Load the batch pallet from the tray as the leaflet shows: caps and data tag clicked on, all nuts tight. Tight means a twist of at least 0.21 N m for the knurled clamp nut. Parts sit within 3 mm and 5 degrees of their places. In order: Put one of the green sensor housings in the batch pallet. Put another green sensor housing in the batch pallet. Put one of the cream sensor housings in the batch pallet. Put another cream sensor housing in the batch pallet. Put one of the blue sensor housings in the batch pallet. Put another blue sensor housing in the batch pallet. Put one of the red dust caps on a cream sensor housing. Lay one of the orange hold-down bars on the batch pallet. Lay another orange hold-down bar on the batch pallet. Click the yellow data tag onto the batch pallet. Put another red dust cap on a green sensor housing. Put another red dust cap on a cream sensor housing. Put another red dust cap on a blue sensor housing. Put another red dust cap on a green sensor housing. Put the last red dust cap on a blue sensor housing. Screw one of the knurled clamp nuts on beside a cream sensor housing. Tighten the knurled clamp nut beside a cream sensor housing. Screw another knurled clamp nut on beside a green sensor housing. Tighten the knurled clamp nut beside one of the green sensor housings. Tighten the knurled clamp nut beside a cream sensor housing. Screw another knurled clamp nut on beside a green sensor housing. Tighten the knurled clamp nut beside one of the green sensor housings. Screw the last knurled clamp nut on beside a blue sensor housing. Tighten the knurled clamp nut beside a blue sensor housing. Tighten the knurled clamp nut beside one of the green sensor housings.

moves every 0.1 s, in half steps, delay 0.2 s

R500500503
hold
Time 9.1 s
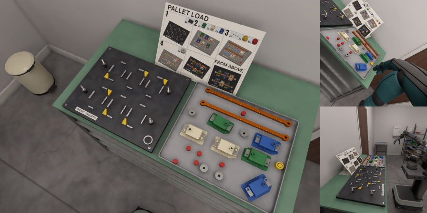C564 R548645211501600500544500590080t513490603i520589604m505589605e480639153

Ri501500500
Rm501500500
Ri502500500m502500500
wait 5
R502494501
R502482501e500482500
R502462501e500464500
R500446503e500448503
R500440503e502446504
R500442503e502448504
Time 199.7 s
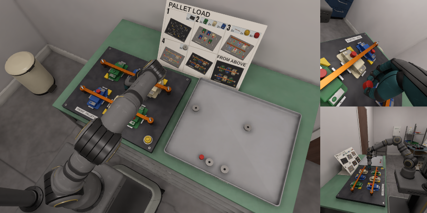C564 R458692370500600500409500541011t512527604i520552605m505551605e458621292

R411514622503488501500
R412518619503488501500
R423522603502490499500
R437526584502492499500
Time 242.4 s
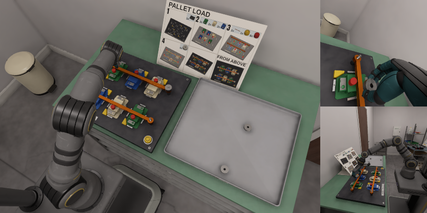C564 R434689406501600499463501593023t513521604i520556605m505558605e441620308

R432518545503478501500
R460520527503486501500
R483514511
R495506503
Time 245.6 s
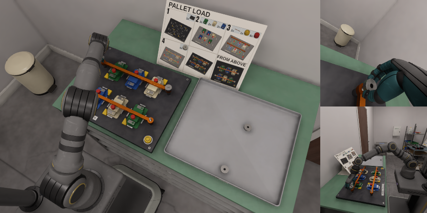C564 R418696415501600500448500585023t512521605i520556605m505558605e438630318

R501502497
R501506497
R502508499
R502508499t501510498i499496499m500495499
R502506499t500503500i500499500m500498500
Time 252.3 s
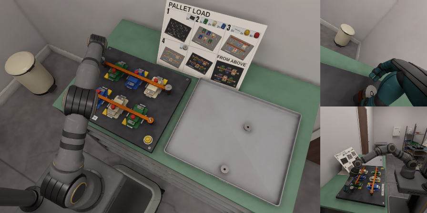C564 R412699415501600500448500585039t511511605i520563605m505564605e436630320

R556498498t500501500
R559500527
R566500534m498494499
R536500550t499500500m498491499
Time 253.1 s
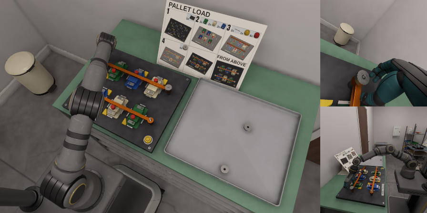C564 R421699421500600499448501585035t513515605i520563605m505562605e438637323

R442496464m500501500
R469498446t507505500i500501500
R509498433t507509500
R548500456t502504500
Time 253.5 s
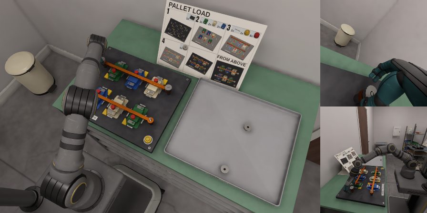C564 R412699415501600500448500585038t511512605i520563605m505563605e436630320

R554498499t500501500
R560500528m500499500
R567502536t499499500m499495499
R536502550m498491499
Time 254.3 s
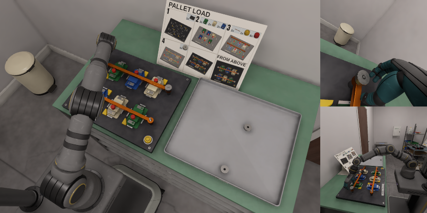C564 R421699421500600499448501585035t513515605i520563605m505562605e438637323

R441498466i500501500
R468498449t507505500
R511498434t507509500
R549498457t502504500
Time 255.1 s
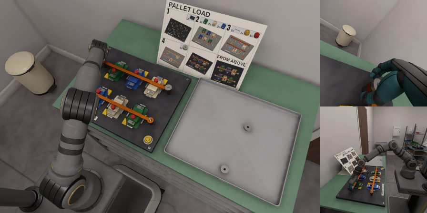C564 R419699412500600500447500585039t514516604i520565605m507571606e440629317

R495502567i498492500m499493499
R458502543i499491500m500499500
R446502501i500498500
R444498471
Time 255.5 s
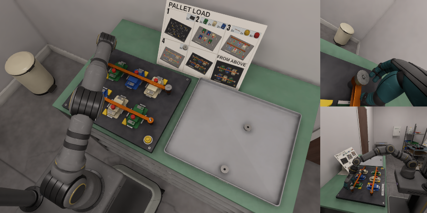C564 R421699421500600499448501585035t513515605i520563605m505562605e438637323

R440498465m500501500
R467498448t507505500i500501500
R509498433t507510500
R548500456t502505500
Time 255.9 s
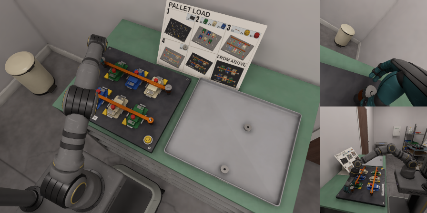C564 R412699415501600500448500585039t512512605i520563605m505563605e436630320

R556500498t500501500
R560502528t499499500
R567502536m498495499
R536502550m498491499
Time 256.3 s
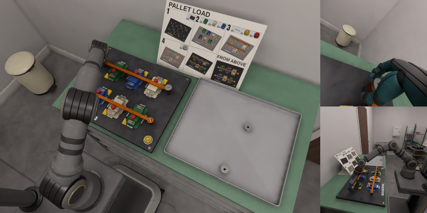C564 R419699412500600500447500585039t513516604i520565605m507571606e440629317

R496500569i498492499m499493499
R470500561i499492499m500499500
R476500537i500498500
hold
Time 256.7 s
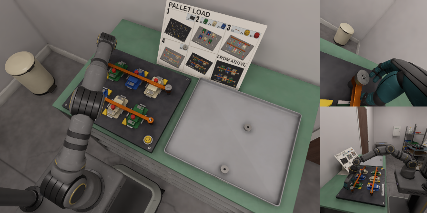C564 R422699422500600500448501585035t513515604i520563605m505562605e438638324

Ri500501500m500501500
Ri500501500
R498498497
R487498480
R471498462
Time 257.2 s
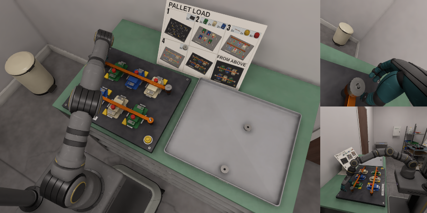C564 R421699423501600500448500585036t513515604i520563605m505563605e437639325

R453498459
R443498462
R469498446t509504501
R511498431t509509500
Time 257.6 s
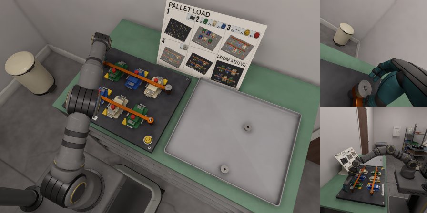C564 R417699418501600500448500585042t505509604i520563605m505564605e436632321

R549498455t503505500
R556498498t500501500
R563500529t498500500
R569500535m498494499
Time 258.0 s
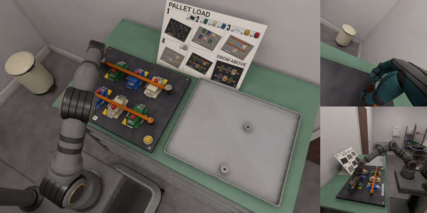C564 R417699409500600500448500585037t514516605i520563605m506568606e440627316

R539500551m498490499
R498500568i497491500m499492499
R457500544i498491500m500498500
R444500502i499498500m500501500
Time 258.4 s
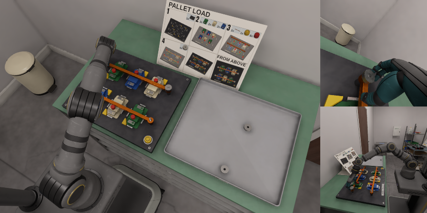C564 R425699417500600500447500585037t513516605i521567605m505563605e440635321

R444498471
R443498465t503501500i500501500
R467498448t508503500
R508496434t510509500
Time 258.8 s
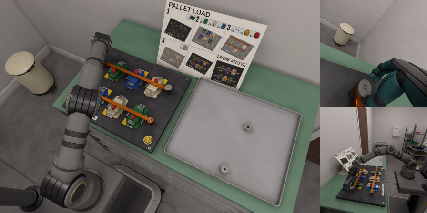C564 R417699418501600500448500585040t505510604i519563605m505563605e436633321

R546498457t504505500
R549498500t500501500
R530502533
R514504538t498502500i500497500m499498499
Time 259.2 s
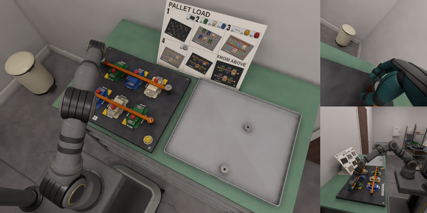C564 R417699410500600500448500585037t514516604i520563605m506567606e439627316

R502504522t499508500m499498499
R496500509t500503500i500498500m500499500
Rt501513497i500493498m500492498
Rt502524491i499486496m499485496
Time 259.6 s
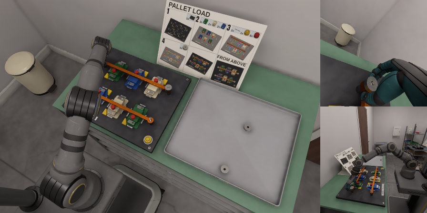C564 R419700415501600500448500585031t513520604i520561606m506566605e439631319

Rt503532486i498483495m499482494
R501498502500504500500m499487496
R501496502500524500500t503531486i498483495m500487496
R501498502500548500500
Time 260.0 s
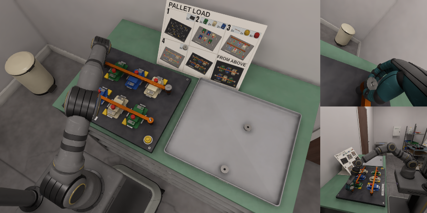C564 R419700415501600500448500585021t513524603i520557605m505559604e439631319

R501498502500568500500
R501498502500574500500m499486495
R503498501502576499500
R504498502502576499500t509531486
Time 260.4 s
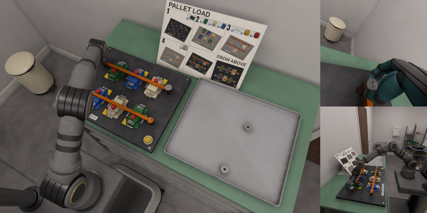C564 R418700415500600499473501596021t509524603i521556605m505559604e430625317

R506498501502576499500
R506498501500576500500t511531486
R506498501500576500500
R506498501501572497500t512531486
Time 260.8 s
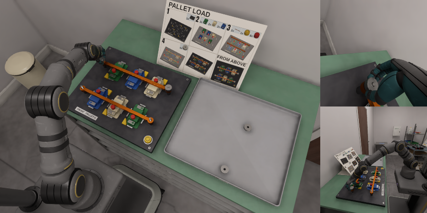C564 R418700414500600500517500599020t507524603i521555605m505559604e413623317

R504496500501552497500
Rt513531485
hold
Rt514531485
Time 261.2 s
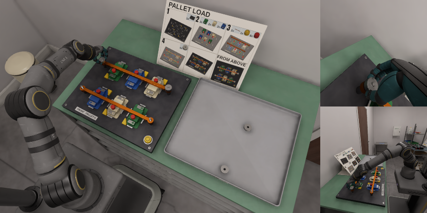C564 R418700414500600500552500586020t507524603i522555605m505559604e402626317

hold
R506498498500502500500t512524491i497488496m500489496
Rt504508498i499496499m500496499
Rt499500500i500501500m500501500
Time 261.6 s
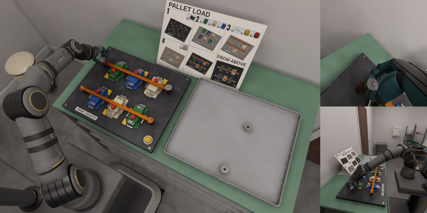C564 R418700414501600500553500585020t508524603i522556605m505559605e402626317

Rt500499500
R504498500t500499500i499502500m500502500
Rt500499500i499502500m500503500
Rt501494500i499505500m500506500
Rt504491500i499507500
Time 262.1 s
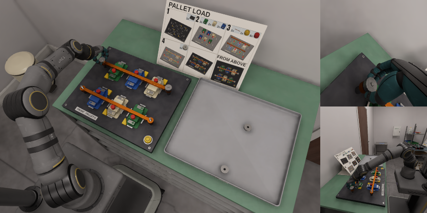C564 R419699414501600500554500584026t507521604i522559605m505561605e402626318

Rt505493500i499504500m500502500
Rm500499500
Rt502500500
hold
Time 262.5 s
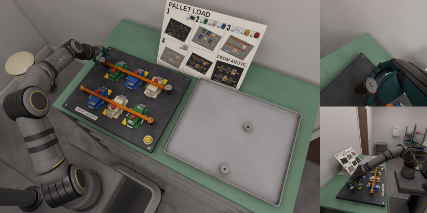C564 R419699414501600500554500584039t511514604i521565605m505566605e402627318

hold
R503482498
R510464494500496500500
R541452479500484500500
R576456459500470500500t501499500i499501500m500501500
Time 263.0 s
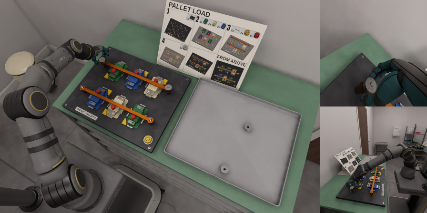C564 R419697414501600500553500585038t512514604i521564605m505565605e402625317

R610466442498456501500
R628474433499448503500
R638482427498444501500
R642484425500444500500
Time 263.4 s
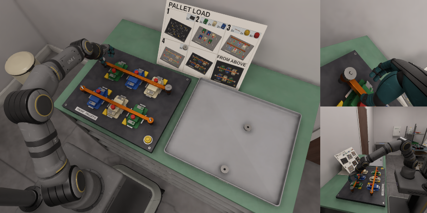C564 R434691406500600499533501594039t513513604i520565605m505565605e416616309

R642486425500444500500
R642488425501444502500
R645492426501444502500
R644496424501444502500
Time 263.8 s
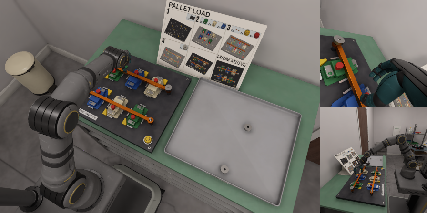C564 R458689393501600499501501600039t513513604i520565605m505565605e437613299

R644502424499444503500
R640506426499444503500
R626514433499450503500
R604520444500456500500
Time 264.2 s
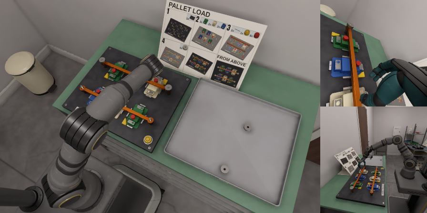C564 R483689381501600500468500595039t513513604i520565605m505565605e454619294

R570526461500470500500
R541526479500482500500
R518520491
hold
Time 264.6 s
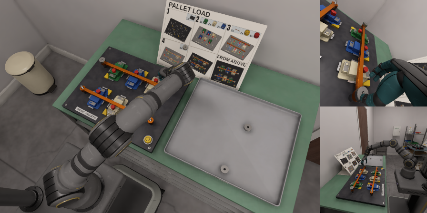C564 R497692373500600500449500586039t513513604i520565605m505565605e464628293

hold
hold
R501512502
R502524503
R502530503
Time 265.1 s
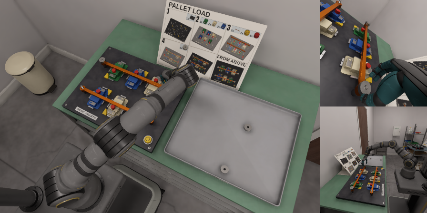C564 R498694373500600500448500585039t513513604i520565605m505565605e465629294

R501524502
R502516499
R501512497t500503500i500498500m500498500
Rt500508500i500492500m500492500
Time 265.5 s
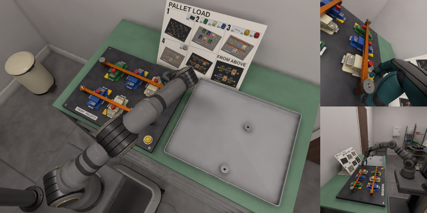C564 R498698373500600500448500585039t513513604i520565605m505565605e466631294

Rt500511500i500489500m500489500
Rt500503500i500499500m500499500
Rt501512498i500496499m500496499
Rt502524492i499489497m500490496
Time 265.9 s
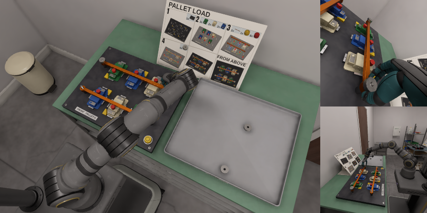C564 R498700373500600500448500585025t513521604i520558605m505558605e466631294

R500500500500504500500t503531487i498484495m500485494
R500498500500524500500t503529487
R499498503500548500500t504531486i497482494m499483493
R499498503500566500500
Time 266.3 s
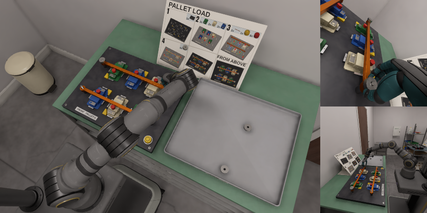C564 R498700373500600500449500586021t513524604i520558605m505558605e466630294

R501498502499572498500
R503498501499572498500t505532485
R503498501500572500500
R503498501502574499500
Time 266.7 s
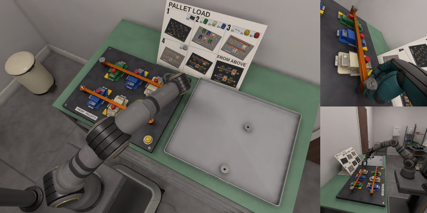C564 R498700372500600499484501599021t512523604i519557605m504557604e459622291

R503500501500574500500
R503500501499574498500
R503500501500572500500
R503500501500574500500
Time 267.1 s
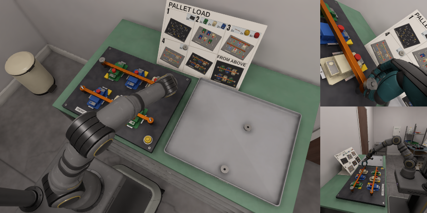C564 R498700372500600499527501596021t511523604i520557605m504557604e450616294

R504502500500574500500t508532485
R504500500499574498500
R502500499499574498500
R501500502499574498500t510531486i498484495m500486494
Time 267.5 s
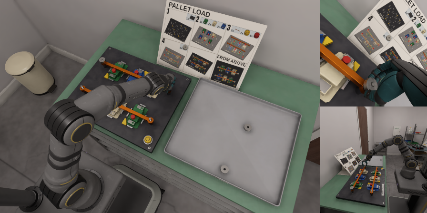C564 R498700372499600499565501576021t508523604i519557605m504557604e436614303

R501500502499574498500
R501500502499574498500t513529487m500488495
R501498502499570498500
R501498502499550498500t515528488i497485495m500489496
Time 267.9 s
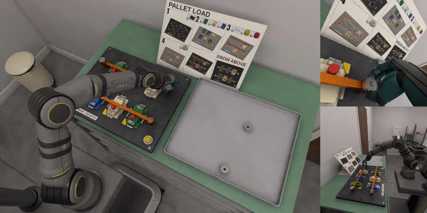C564 R498700371499600500591501542019t506524603i520557605m504555604e421620314

R501498502500528500500t515527489
R500500507t515526489m501494497
Rt515525490i498486495m501495498
Rt516524491i498487496m500496499
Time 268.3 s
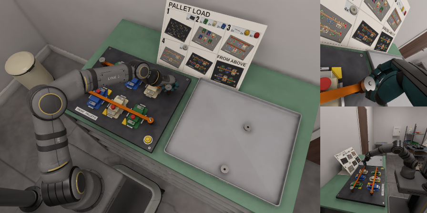C564 R498699371500600500599500516017t507524603i520557605m504552603e416625319

R498500508t512518494i499490497m500497499
Rt504506499i500497500m500499500
Rt499500500i500501500m500500499
Rt500499500m500501500
Rt501499500i499502500m500501500
Rt502499500i500503500m500502500
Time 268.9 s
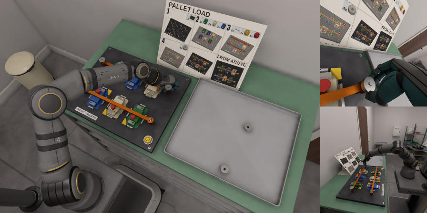C564 R498699371500600500599500515021t505522604i520558605m505554604e416625319

Rt503494500i500506500m500505500
Rt506492500i500506500m501509500
Rt506493500i500503500m501509500
Rt504497501m501504501
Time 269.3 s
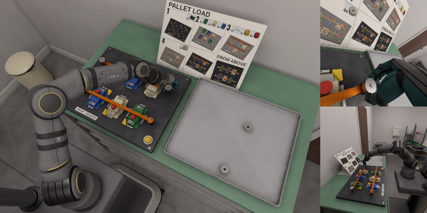C564 R498699372500600500599500515030t507518604i520562605m505559604e416625319

Rt502500501
hold
Rt501501500
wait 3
R501500497500466500500
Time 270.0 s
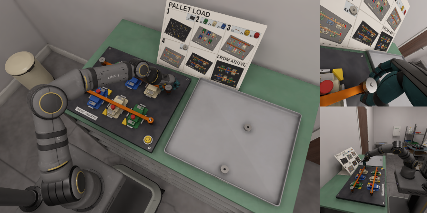C564 R498700372500600500599500516038t512514604i520564605m506565605e416625319

R501502497498432501500
R500502496500406500500
R501500497500400500500
R502496499502398499500e614462411
